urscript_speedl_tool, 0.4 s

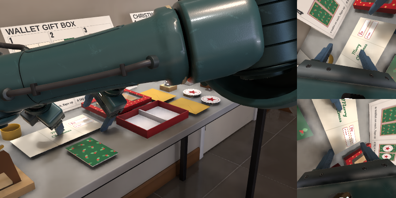R -153 359 778, -42 82 40, -59 -58 57, 80. L -274 350 728, -13 71 70, 79 50 -36, 80. Base. Camera 398, 0 37 93, 100 1 0

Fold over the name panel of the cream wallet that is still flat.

speedl(in_tool([0.002, 0.016, -0.020, 0.00, 0.00, 0.00]), a=5) # right
rq_move(70) # right
speedl(in_tool([0.000, 0.000, 0.000, 0.00, 0.00, 0.00]), a=5) # left
rq_move(70) # left
set_base([0.000, 0.000, 0.000])
